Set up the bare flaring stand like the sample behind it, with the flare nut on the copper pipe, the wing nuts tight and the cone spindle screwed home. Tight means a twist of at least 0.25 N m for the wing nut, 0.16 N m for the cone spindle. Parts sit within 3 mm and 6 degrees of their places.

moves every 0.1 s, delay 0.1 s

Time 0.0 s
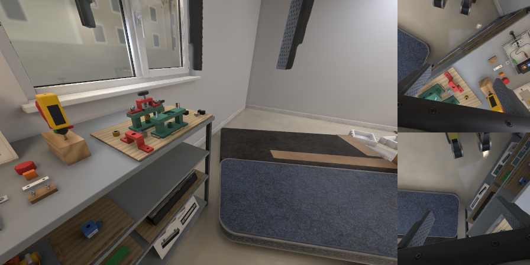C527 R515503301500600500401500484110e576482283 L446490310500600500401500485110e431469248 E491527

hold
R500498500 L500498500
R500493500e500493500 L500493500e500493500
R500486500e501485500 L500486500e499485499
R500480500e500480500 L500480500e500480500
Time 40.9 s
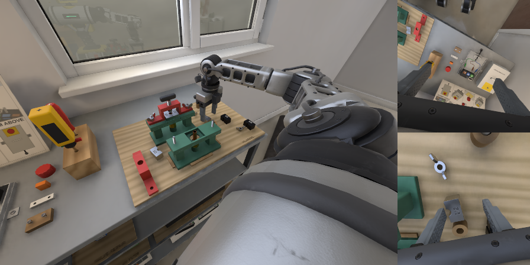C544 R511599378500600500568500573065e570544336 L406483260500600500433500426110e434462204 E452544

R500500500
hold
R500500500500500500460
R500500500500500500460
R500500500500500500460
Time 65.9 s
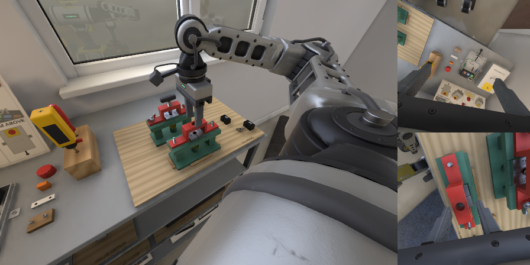C544 R497567336501600500452501588044e566530340 L406484260500600500433500426110e434462203 E452544

R497495555498532494500
R497499557499536493500
R498500559500538493500
R499503558500539492500e470492507
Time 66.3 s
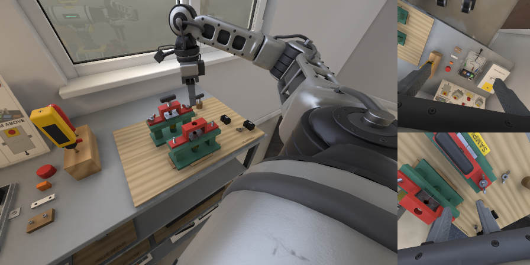C544 R495565364509599493507507600044e555530343 L406484260500600500433500426110e434462203 E452544

R498509556501537492500
R497519551503532492500
R498536536503526493500
R499547522502519495500
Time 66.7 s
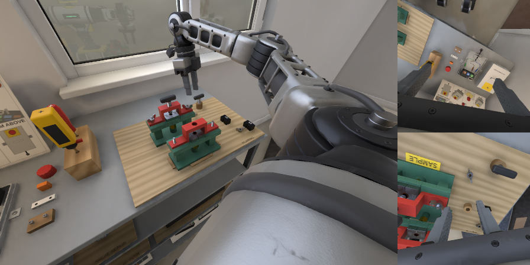C544 R494574384516598487554502584044e541530346 L406484260500600500433500426110e434462203 E452544

R500548511502510497500
R499541504
R499530500
R500519499
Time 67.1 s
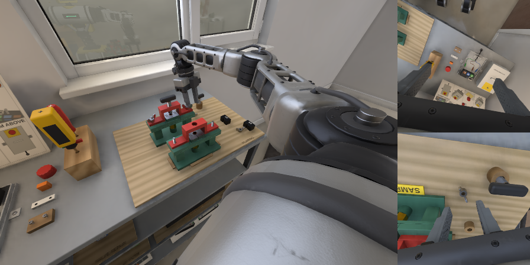C544 R494590387517598487561500579044e538535346 L406484260500600500433500426110e434462203 E452544

R501509500
R501502500
hold
hold
R500503500500500500488
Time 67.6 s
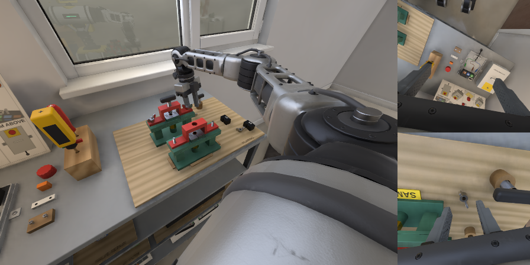C544 R494594387517598488561499579044e538537346 L406484260500600500433500426110e434462203 E452544

R501506500
R501510501499500501500
R501513501
R500514500
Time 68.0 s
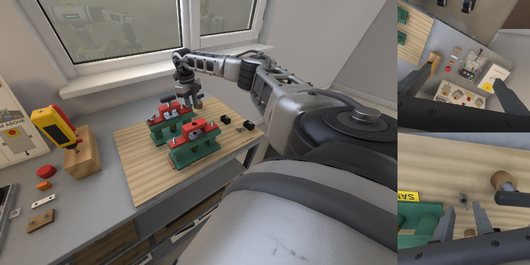C544 R494597387516598487561500579032e538538346 L406484260500600500433500426110e434462203 E452544

R500513500
R500511500
R499508500
hold
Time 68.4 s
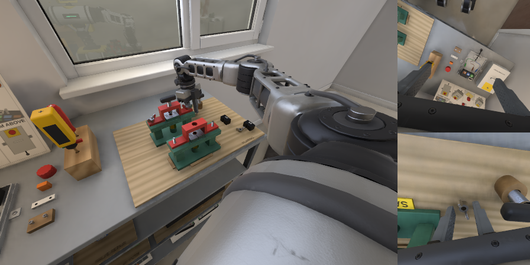C544 R494602387516598487561501579032e538540345 L406484260500600500433500426110e434462203 E452544

hold
hold
R500500500500500500468
hold
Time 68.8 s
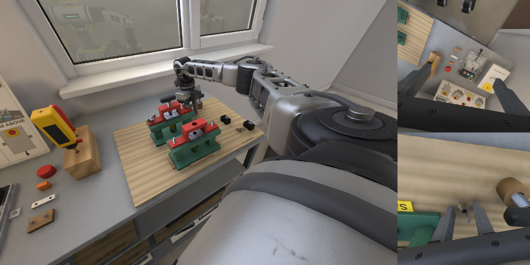C544 R494603387516598487561501579032e537540345 L406484260500600500433500426110e434462203 E452544

hold
hold
R500494500500498500500
R500483500500493502500
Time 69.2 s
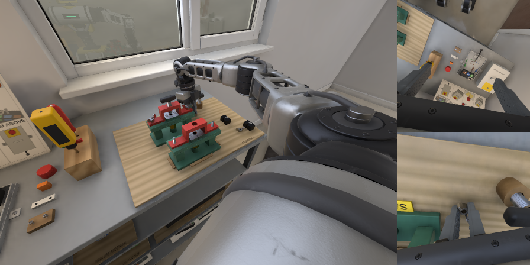C544 R494603387516598487561501579015e537540345 L406484260500600500433500426110e434462203 E452544

R499469500499483504500
R499455498497469507500e512480501
R499449495496459509500
R501451491497455509500
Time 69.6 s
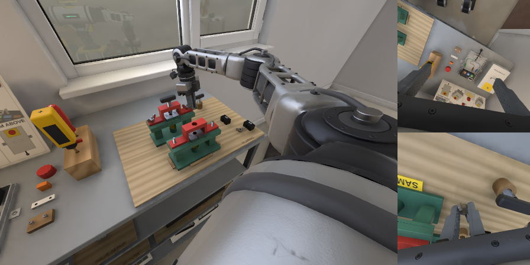C544 R494590387513599489537505593015e541535346 L406484260500600500433500426110e434462203 E452544

R501456488498453509500
R502460484498452509500
R503467479499452508500
R505475474500452507500
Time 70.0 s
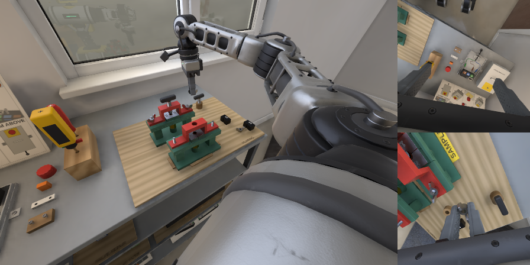C544 R494570382506600493466508594015e549528345 L406484260500600500433500426110e434462203 E452544

R505484469501452507500
R504493465502453507500
R503500463503453506500
R500502462503452506500
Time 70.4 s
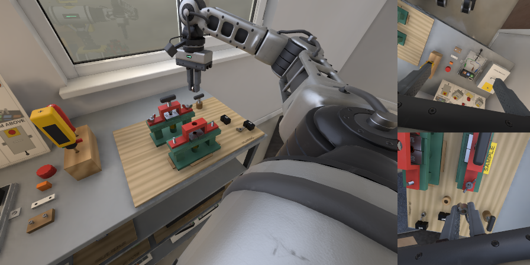C544 R496562366497600498408498539015e563528341 L406484260500600500433500426110e434462203 E452544

R496502461504452505500
R493501460505452505500
R489500459507452505500e507497496
R485500458508453504500
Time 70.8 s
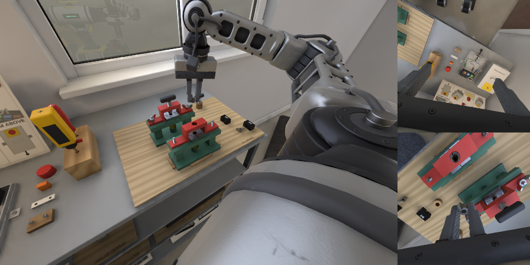C544 R495562351491600501404491475015e568529339 L406484260500600500433500426110e434462203 E452544

R480500456508453503500
R475502454509453502500
R477509459508460502500
R484519470506472502500e486501505 Le500501500
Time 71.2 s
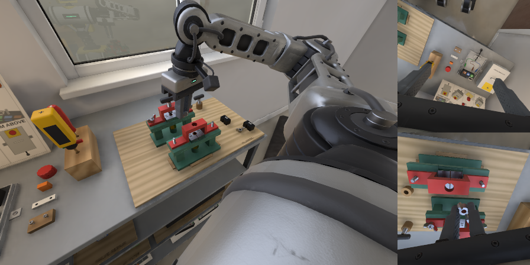C544 R486563332484598505446496416015e564529340 L406484260500600500433500426110e434462203 E452544

R491523483503484501500
R497520494501494501500
R500514499
R501506501
